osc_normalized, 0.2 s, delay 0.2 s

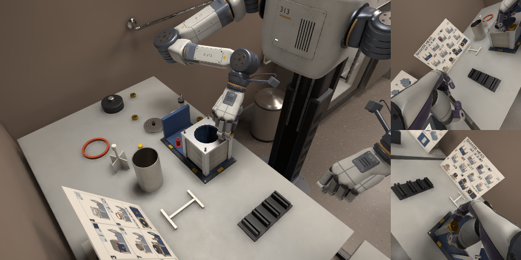R 418 5 1033, 0 0 -100, 97 26 0, 37, tips 15 21 125, 24 72 125, 6 73 125, -10 40 66, -22 40 59. L 433 354 1098, 0 0 -100, -88 48 0, 20, tips 17 -23 106, 17 -72 108, 6 -44 74, -10 -40 66, -22 -39 59. Base. Camera 907 404 1678, -46 -53 -71, -73 68 -3

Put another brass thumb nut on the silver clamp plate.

[-0.002, 0.000, 0.047, 0.000, 0.000, 0.000, 0.23, 0.000, 0.000, 0.000, 0.000, 0.000, 0.000, 0.000, 0.000, 0.000, 0.000, 0.000, 0.000, 0.000, 0.000, 0.000, 0.000, 0.000, 0.000, 0.000, 0.000, 0.000, 0.59, 0.000, 0.000, 0.000, 0.000, 0.000, 0.000, 0.000, 0.000, 0.000, 0.000, 0.000, 0.000, 0.000, 0.000, 0.000, 0.000, 0.000, 0.000]
